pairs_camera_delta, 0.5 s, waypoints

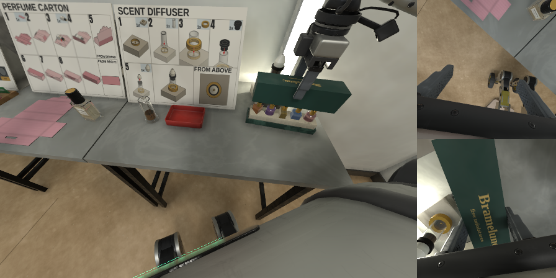R 238 -139 371, 0 62 78, -25 76 -60, 60. L -479 -75 175, 0 62 78, 94 -27 21, 110. Base. Head -20 52. Camera 345, 0 -62 -78

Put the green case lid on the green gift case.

R: position x=+2 y=+0 z=+10 rotation rx=+0.3 ry=+0.0 rz=+0.0 grip=-10 | L: position x=+0 y=+0 z=+0 | base forward=+0 left=+0 turn_left=+0.0 | head pan=+0.1 tilt=+0.0
